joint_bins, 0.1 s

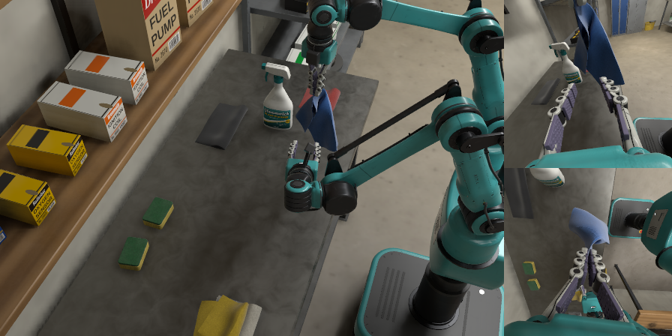R joints -23 24 74 0 90 121, 547 39 391, 0 0 -100, -99 15 0, 2. L joints 25 25 130 72 102 -94, 537 150 263, 19 -93 -31, -98 -20 0, 48. Torso joints 150. Camera 274 1207 1399, 25 -61 -75, -94 -35 -2

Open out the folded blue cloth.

128 128 128 128 128 118 0 127 129 127 128 128 128 105 128
